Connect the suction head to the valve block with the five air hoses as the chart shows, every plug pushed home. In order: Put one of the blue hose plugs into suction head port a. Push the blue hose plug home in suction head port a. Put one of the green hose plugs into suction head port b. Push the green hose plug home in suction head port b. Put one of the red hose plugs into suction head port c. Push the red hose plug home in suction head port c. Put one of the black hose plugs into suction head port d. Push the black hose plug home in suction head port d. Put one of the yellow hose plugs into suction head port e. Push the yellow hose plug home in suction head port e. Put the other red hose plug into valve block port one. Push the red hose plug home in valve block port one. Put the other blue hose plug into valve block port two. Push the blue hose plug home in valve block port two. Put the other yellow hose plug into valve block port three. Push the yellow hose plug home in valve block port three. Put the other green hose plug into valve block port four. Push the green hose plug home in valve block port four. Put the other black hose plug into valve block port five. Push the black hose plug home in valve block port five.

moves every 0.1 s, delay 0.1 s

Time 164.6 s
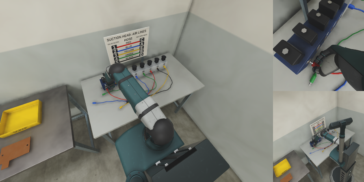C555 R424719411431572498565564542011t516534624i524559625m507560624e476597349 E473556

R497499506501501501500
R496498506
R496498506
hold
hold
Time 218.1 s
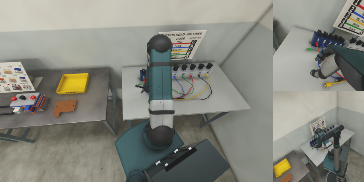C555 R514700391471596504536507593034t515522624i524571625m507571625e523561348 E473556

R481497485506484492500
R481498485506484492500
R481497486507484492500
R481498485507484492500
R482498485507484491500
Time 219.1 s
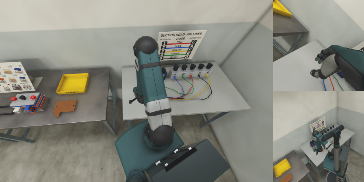C555 R498697377494598519480480596034t515522624i524571625m507571625e509563348 E473556

R497500498501498499500
hold
hold
B499500499
B494500492
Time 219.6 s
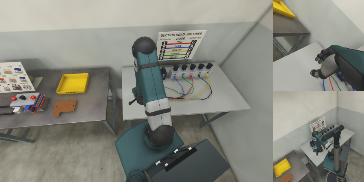C555 R497697376495598520476479595034t515522624i524571625m507571625e508563348 E473556

B484500480
B471501464
R502499498 B459502451
B450503439
B443503432
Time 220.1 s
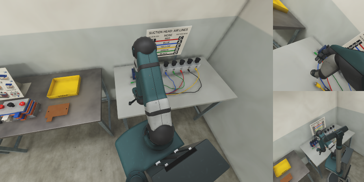C555 R497697376495598520477479595034t515522624i524571625m507571625e505563349 E473556

B439504426
R501499499 B437504423
B438504424
R500500500 B441504429
B448503436
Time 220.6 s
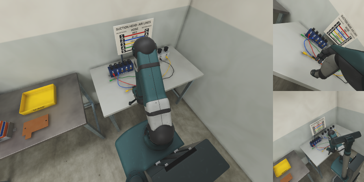C555 R497697376495598520477479595034t515522624i524571625m507571625e504563350 E473556

B457502447
B468501461
B479501475
R499501501 B492501488
R498501501 B506500490
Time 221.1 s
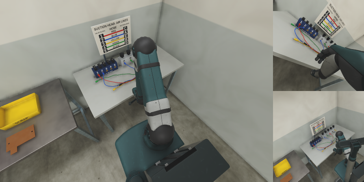C555 R497697377495598521477479595034t515522624i524571625m507571625e507563349 E473556

B521500481
B534499467
R500501502 B546499454
R501500502 B555498444
B562497438
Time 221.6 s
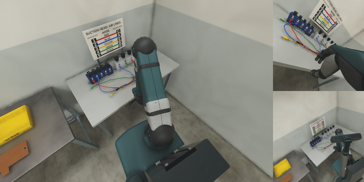C555 R497697376495598521477479595034t515522624i524571625m507571625e507564345 E473556

B566496434
B567496434
B565496436
B560497442
B552497450
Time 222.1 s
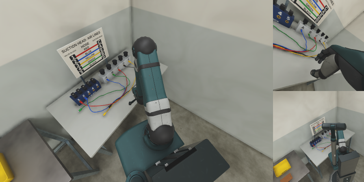C555 R497697376495598520477479595034t515522624i524571625m507571625e508563344 E473556

B541498461
B528499473
B514499488
R500499497
hold
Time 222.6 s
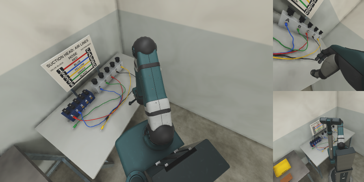C555 R497697376495598520477479595034t515522624i524571625m507571625e508563347 E473556

hold
hold
hold
hold
R490502492500497500500
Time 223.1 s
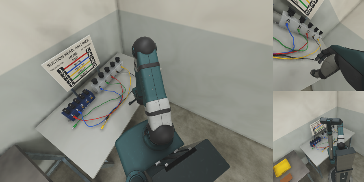C555 R497697376495598520477479595034t515522624i524571625m507571625e508563348 E473556

R479505484500493501500
R467507477501490501500
R461508472501488502500
R458509468501486502500
R457509466501486502500
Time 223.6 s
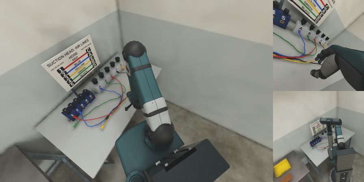C555 R483700366490597520463478590034t515522624i524571625m507571625e498567347 E473556

R458509465500485503500
R459509464500485503500
R461509462500485502500
R463509461500485502500
R464509459500484502500
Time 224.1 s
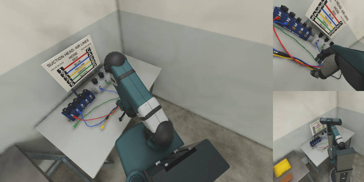C555 R463704348482597518441475577034t515522624i524571625m507571625e478575341 E473556

R465510458500484502500
R463511460499485502500
R462513462499485502500
R461513464499485502500
R463513466500486502500
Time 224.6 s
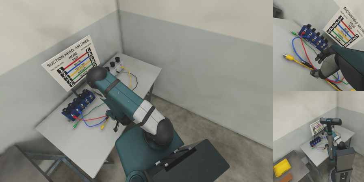C555 R444710329475596511423474559034t515522624i524571625m507571625e460583327 E473556

R469511471499489501500
R477508478499492501500
R487504487
R495501495500498501500
hold
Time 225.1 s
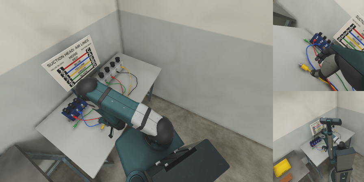C555 R432714318472596507416472547034t515522624i524571625m507571625e451587315 E473556

hold
R497503499498499496500
R493507498496499492500t500509498i499496499m499495498
R488510497495498488500t500503500i500497500m500497500
R486512496494497487500t501512497i499494499m500494498
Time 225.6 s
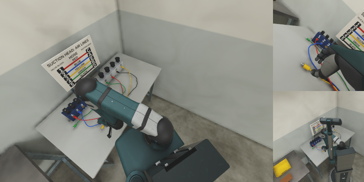C555 R431716317479598504414480547028t515526624i524569625m506569624e451585313 E473556

R487516496494497486500t500498501i500501501m500501501
R489520496495498488500i500501501m500501501
R493520498497499493500
R497518499
R500515500
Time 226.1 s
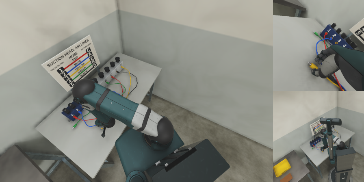C555 R426726315497600495410500544028t515526624i524569626m507568626e450584311 E473556

R501513500500500500500
hold
Ri500500499
R501505500
hold
Rt500504500i500496500m500497500
hold
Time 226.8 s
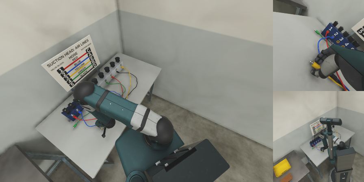C555 R425729316497600495410500544028t515525624i524568625m507567625e448589311 E473556

hold
Rt500510498i500497499m500497499
R500505500t502526491i499490497m499489496
Rt504539483i498483494m499483493
Rt503530486i498486495m499487494
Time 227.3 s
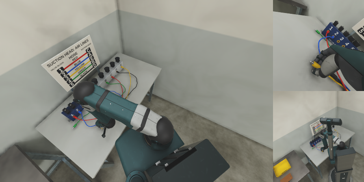C555 R426729315498600495410500544014t516533623i523562624m506562624e448589311 E473556

Rt502522491i498490497m499490496
Rt501515495i499494498m500494498
Rt500507498i500498499m500497499
Rt500503499i500499500m500499500
Rt499502500
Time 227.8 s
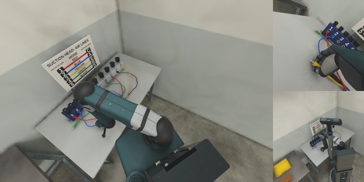C555 R425729315497600495410500544012t516535623i523562624m506561623e448589311 E473556

Rt500511497i499494499m500494499
Rt501522492i499489497m500490496
Rt502524490i499488496m500488495
Rt502525489i498487495m499487494
Ri498487495
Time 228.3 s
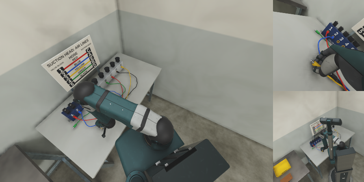C555 R425729316497600495410500544011t516535623i524561624m507561624e448589311 E473556

Rm499487495
R501503500
R501501500
R501499500
R501496500
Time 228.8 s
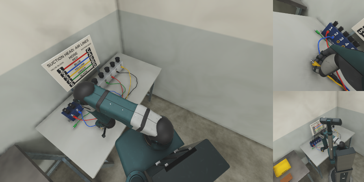C555 R426729316497600495410500544011t516535623i524561624m506561624e448589311 E473556

R501485500
R500474501499502500500
R496474505495507499500
R493482510492512498500
R491490513490515497500
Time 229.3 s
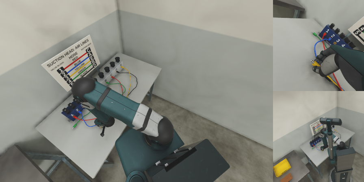C555 R425721316498600493412501548011t516535623i524561624m507561624e451580311 E473556

R491494514490516497500
R491496514490516497500
R492497514490516498500
R492497514490517498500t501524490
R492496514490517497500
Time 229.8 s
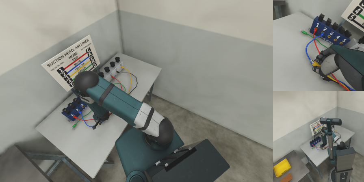C555 R421717322498597475429516568011t516535623i524561624m507561624e455575313 E473556

R492496514491517497500
R492496514491516497500
R492497514492517497500
R492497514492517497500
R492497514492517497500
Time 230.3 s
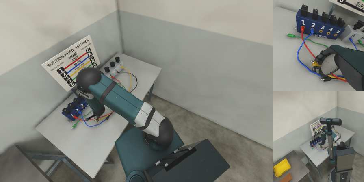C555 R416715328492592461453531582011t516535623i524561624m507561624e457574316 E473556

R492496514492517497500
R492497514492517497500m499486493
R492498513493517496500
R492499513493517496500
R491500513493518496500
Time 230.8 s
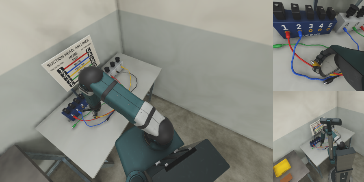C555 R411714334484586452481546587011t515535623i524561624m507561624e458575318 E473556

R491501513493518496500
R491503512494518496500
R491505511494518496500
R491506510494518495500
R491507510495517495500
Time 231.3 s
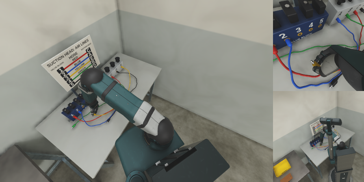C555 R406715340474581448513556582011t515535623i524560624m507561624e457579320 E473556

R491507510495517495500
R492507509496515495500
R493506507497512496500
R496503504499507498500
hold
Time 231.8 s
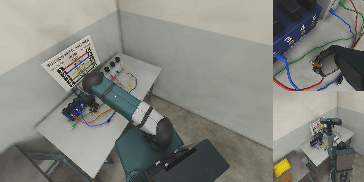C555 R402718345466580450539560570011t515535623i524560624m507561624e455587322 E473556

hold
hold
R499500500500500500500
R496500502
R488500507499500498500
R479500512498500497500
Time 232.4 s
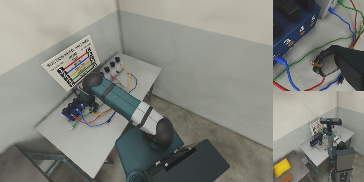C555 R401719345466580450541560569011t515535623i524560624m507561624e455588323 E473556

R471501517498500496500
R469500518498501496500
R473500516498501497500
R481499511499500498500
R491500506499500499500t504525490
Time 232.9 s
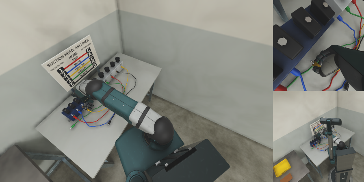C555 R388719353471580447545560566011t515535623i524560624m507561624e452602324 E473556

hold
hold
hold
hold
hold
hold
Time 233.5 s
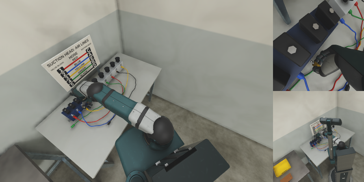C555 R386719355472580447545560566011t515535623i524560624m507561624e452606324 E473556

R499500500
R495500503499500498500
R491500505498500497500
R492500505498500497500
R494500504
R495500503
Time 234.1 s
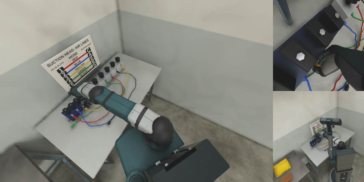C555 R383719356474580445547560565011t515535623i524560624m507561624e452613324 E473556

R495500503
hold
hold
hold
R497500501
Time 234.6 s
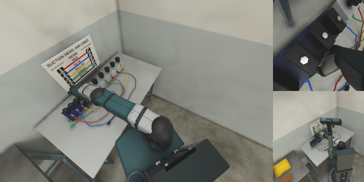C555 R381719357474580445548560565011t515535623i524560624m507561624e451618324 E473556

R495500502
R494500503
R494499503
hold
hold
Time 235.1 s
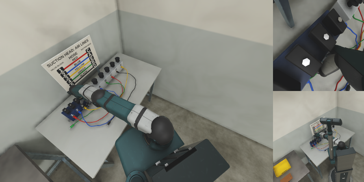C555 R380719358474580446548560564011t515535623i523560624m507561624e451621325 E473556

Rt504526488m499488495
hold
Rt503522491i499491497m499490496
R497499501t501508498i499496499m500496498
R498499501t500499500i500501500m500500499
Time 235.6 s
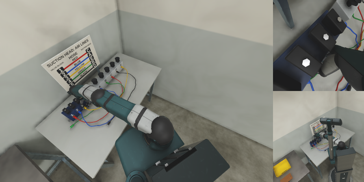C555 R380719358472580446549560564011t514535623i524560624m506562625e451620325 E473556

Rt501496500i500503500m500502499
R499499500t501496500i500503500m500502500
hold
R500499499499498499500
R503499497500503500500
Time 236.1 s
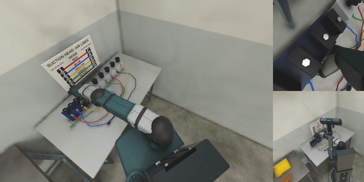C555 R380719358472580447548560564019t514531623i523564625m506566625e451619324 E473556

R508500495502509501500i500498499
R511500493503514503500i500498500m500499499
R512500493503515504500
R511500493503516504500m500499500
R510501494502516504500
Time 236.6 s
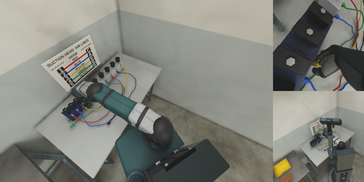C555 R384719356458580457558560556019t515530623i524563625m506565624e451606324 E473556

R509500495502516504500i500498499
R508500495502516505500i500499499
R506501495502516505500t500498500i500502500m500501500
R505501496502515505500t500497501i500503501
R504501498501510503500i500503502
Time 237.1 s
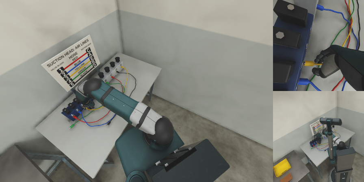C555 R387719354442577475566563540020t514530623i523563624m506565625e452596322 E473556

Ri500502501m500501501
hold
R500500500t501500500i500501500
Rt501505500i500495500m500495500
R500500501
R500501502t500505500i500494500m500494500
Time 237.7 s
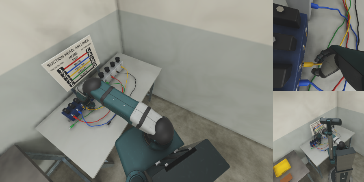C555 R388719353439576479567564536022t515528624i524565626m507565626e452594322 E473556

Rt500504500i500494500m500495500
Rt500504500i500494500m500495500
Rt500504500i500494500m500494500
Rt500504500i500494500m500494500
Rt500504500i500494499m500494499
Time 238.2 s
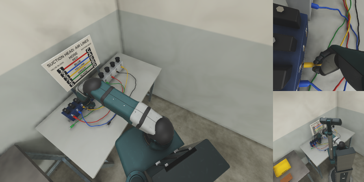C555 R388720354439576479567564536006t515535624i524555626m507557626e452595322 E473556

Rt500505500i500493499m500493499
Rt500506499i500493498m500493499
Rt500502499i499498499m500493499
Rt501520493i496490496m498491495
Rt504536483i493482492m497483489
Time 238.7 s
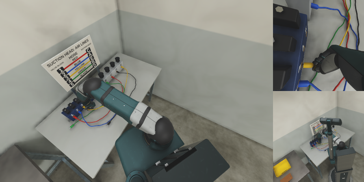C555 R388720354439576479567564536000t515536625i525552626m507551627e452595322 E473556

Rt507548471i491474487m496478484
R498499501
R494499502
R491499504t506544471m497480486
R489498505
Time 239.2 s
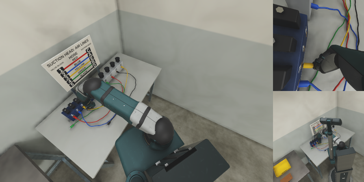C555 R387720354439576479568564536000t516541624i524549625m506548624e452595322 E473556

R488497506
R486497506
R487498505i491476487
R488496504
R488495504t507543472
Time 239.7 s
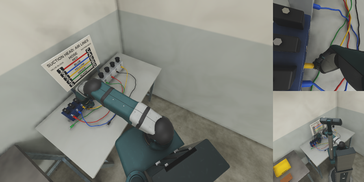C555 R385720355440577478568564536000t515543623i525550626m506547624e451597322 E473556

R487494503
R488494503501499502500
R488496505
R490499506
R493498504501500502500
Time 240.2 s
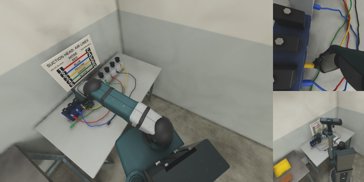C555 R385719355440577478568564536000t515545623i525551626m506547623e451598322 E473556

R496498501
R496497500
hold
R496498501
hold
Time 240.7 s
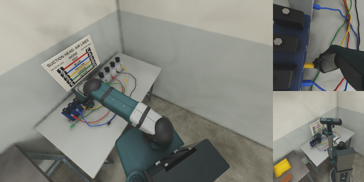C555 R385719355439576479568564536000t515545623i525551626m506547623e452596322 E473556

Rt507540473
Rt504530482i495485493m499489492
R497498500t501504496i498500498m500508499
Rt500482501i499516500m501523502
Rt499476502i497517499m501521502
R501499501t501475502i499517499m501521502
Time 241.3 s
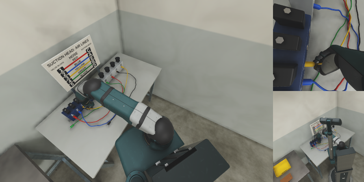C555 R385719355439576479567564536008t515537623i525560626m506561624e452596322 E473556

R504499500t500488501i498510500m500509501
R512493499501497501500t500498500i499504500m500502500
R521487497502494501500i499500500
R526482496503489502500i500499500m500498500
R526482496504484503500
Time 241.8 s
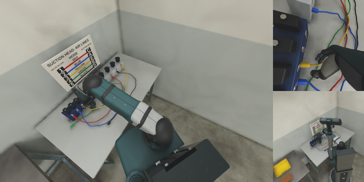C555 R391715354439576477564565541036t515521624i524572625m507572625e454591322 E473556

R522484495505482502500
R518487493505482502500
R515488492506482502500m499498499
R513489492506481502500m500499500
R510491492506481502500
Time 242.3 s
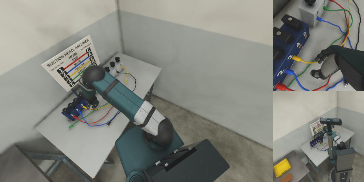C555 R401708351445576465544562565035t515522624i524572625m506571625e459577322 E473556

R506493492507482502500
R502495492507483503500
R498496492507483503500
R494497492508482503500
R491498491508482503500
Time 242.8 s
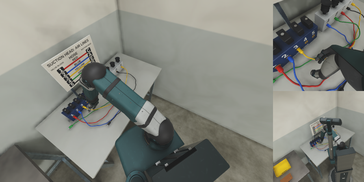C555 R403705346454578459518554582035t515522624i524572625m507571625e461572320 E473556

R489500491508483503500
R488501491509484504500
R487501491509483504500
R487501491509483504500
R486500491510484503500
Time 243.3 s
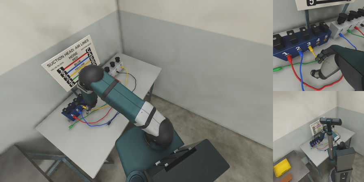C555 R397705342462583458488540591035t515522624i524572625m507571625e459573318 E473556

R486500490510484504500
R486500490510484503500
R487501490510484503500
R487501490511485503500
R487501490511485504500
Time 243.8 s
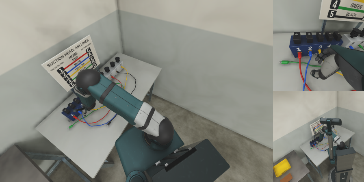C555 R391706338469588464460522589035t515522624i524572625m507571625e456575315 E473556

R486501490512485504500
R486501490512485503500
R485502489512485503500
R484502488512485503500
R483504487512485503500
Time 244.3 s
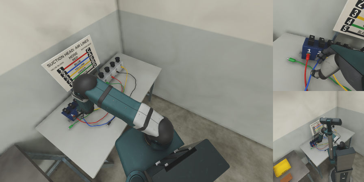C555 R383707333472593475436502577035t515522624i524572625m507571625e453578312 E473556

R482506486512486503500
R480507485512486504500
R478509483512485503500
R476510482512486503500
R476511482512486504500
